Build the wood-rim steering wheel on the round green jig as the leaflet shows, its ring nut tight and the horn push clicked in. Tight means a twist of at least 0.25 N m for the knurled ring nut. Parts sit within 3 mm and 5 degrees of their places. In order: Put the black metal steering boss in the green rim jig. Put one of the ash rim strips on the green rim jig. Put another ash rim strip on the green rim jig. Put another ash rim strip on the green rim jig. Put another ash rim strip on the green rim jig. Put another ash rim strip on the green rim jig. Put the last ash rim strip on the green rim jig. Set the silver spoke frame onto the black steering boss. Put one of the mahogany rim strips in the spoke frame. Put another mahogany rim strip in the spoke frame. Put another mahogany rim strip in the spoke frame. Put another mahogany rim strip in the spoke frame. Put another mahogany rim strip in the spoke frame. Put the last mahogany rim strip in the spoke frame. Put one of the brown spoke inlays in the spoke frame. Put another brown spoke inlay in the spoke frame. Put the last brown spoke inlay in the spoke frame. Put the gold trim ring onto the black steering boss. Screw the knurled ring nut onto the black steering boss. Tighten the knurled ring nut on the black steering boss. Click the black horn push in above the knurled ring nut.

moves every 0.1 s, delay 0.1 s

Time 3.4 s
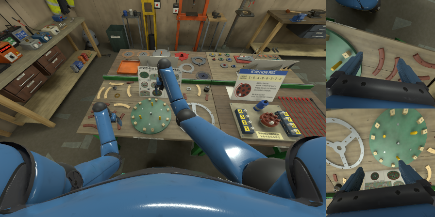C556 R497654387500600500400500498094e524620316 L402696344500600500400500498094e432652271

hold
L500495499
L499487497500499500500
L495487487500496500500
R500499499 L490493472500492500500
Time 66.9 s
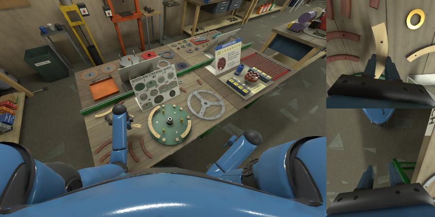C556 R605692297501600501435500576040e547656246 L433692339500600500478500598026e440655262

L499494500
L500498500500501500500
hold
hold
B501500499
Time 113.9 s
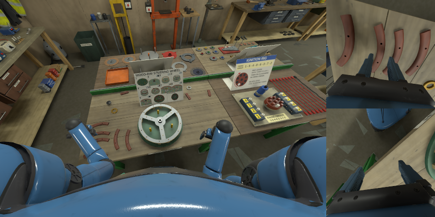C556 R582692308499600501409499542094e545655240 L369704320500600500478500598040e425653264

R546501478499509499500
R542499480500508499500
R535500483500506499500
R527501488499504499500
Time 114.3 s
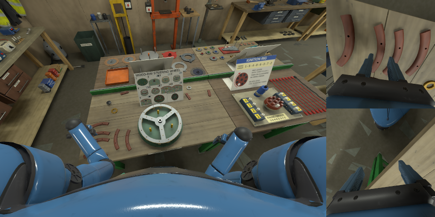C556 R600692299499600501415499552094e545656245 L369704320500600500478500598040e425653264

R517501493499503499500
R507501497
hold
hold
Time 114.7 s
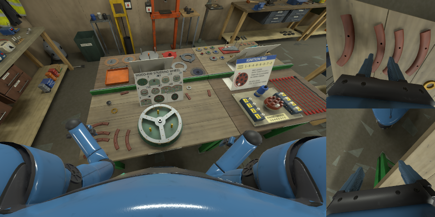C556 R604692297500600500416500554094e547656246 L369704320500600500478500598040e425653264

hold
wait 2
L499499499
hold
hold
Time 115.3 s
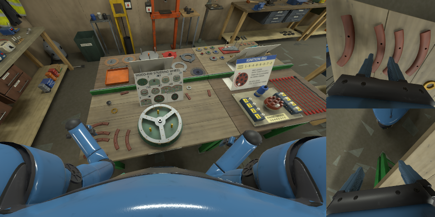C556 R604692297500600500416500554094e547656246 L369704320500600500478500598040e425653264

L500500500
hold
R501500500 L500506500
L501516500500499500500
R500500500 L502521499
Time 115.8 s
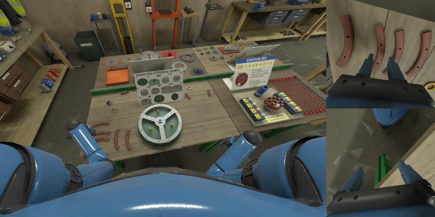C556 R605692297500600500416500554094e547656246 L369708320501600500477500597040e425653263

L502521499
L501517500
L501510500
L500505500
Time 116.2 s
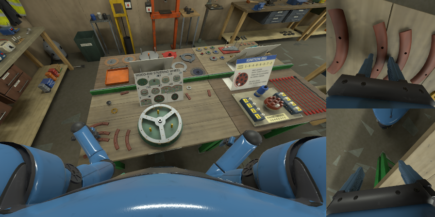C556 R605692297500600500416500554094e547656246 L369715320500600500477500597040e426653263

hold
hold
L500499500500500500460
hold
hold
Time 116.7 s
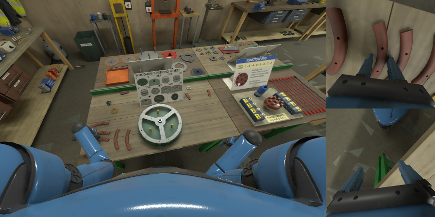C556 R605692297500600500416500554094e547656246 L369715320501600500477500597033e426653263

hold
hold
hold
L500498499
L500491499
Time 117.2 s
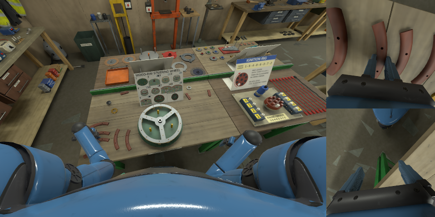C556 R605692297500600500416500554094e547656246 L369715320500600500477500597026e426653263

L500483499
L501474499
L501470499
L501480500
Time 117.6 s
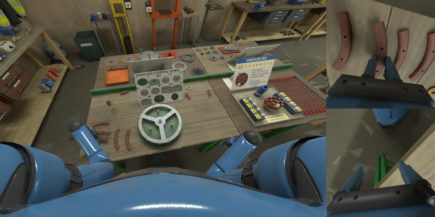C556 R605692297500600500416500554094e547656246 L370706319500600500477500597026e426653263

hold
hold
hold
L501490502500497500500
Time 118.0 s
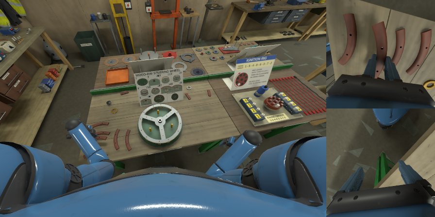C556 R605692297500600500416500554094e547656246 L370703319501600500477500597026e426653263

L506480504500493500500
L518477510500490500500
L530480517500488500500
L539486523500486500500
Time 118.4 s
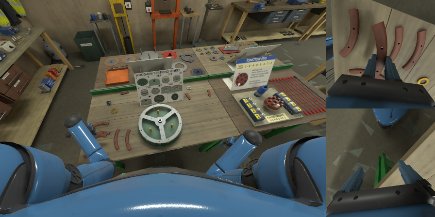C556 R605692297500600500416500554094e547656246 L377694324500600500463500593026e428653264

L545493527500485499500
L546497527500485499500
L545499526500485500500
L545501525500485500500
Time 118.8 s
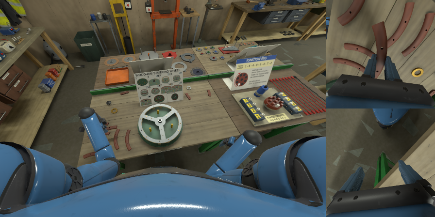C556 R604692297500600500416500554094e547656246 L395692334500600500445500584026e432653266

L546501525500485499500
L546499527501485499500
L545499529501485499500
L546499529500484499500
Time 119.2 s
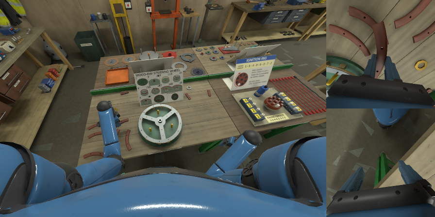C556 R605692297500600500416500554094e547656246 L415692346500600500427500568026e436652272

L546499528500484499500
L545500528500485500500
L544500527500485500500
L542500526501486499500
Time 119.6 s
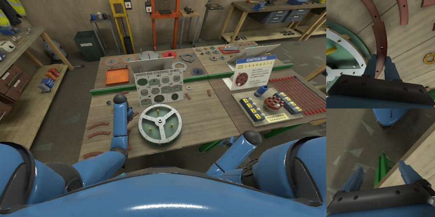C556 R605692297500600500416500554094e547656246 L438692360499600499411500546026e441649282

L537502524501488499500
L526506517500492499500
L515509509500495500500
L506506504
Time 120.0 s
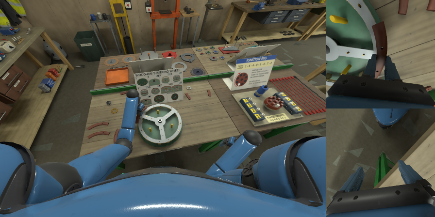C556 R604692297500600500416500554094e547656246 L450694367500600499406500534026e445646289

hold
L500500499
L500500499
hold
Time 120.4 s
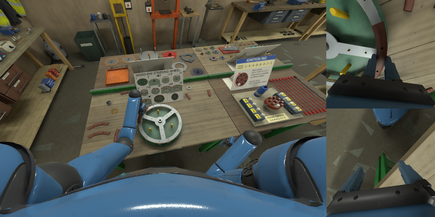C556 R605692297500600500416500554094e547656246 L451695368500600500406500533026e445646289

L502503499
L503506497
L502506497
L501505499
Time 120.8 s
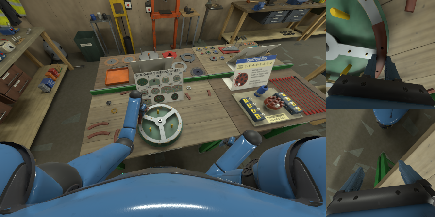C556 R604692297500600500416500554094e547656246 L452697367500600500406500533026e445646288

L500506499
L500507499
L500509498
L500508499500500500500
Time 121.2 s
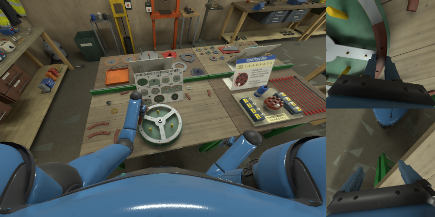C556 R605692297500600500416500554094e547656246 L452700367500600500406500533026e445646287

L500502499
L500499498
hold
hold
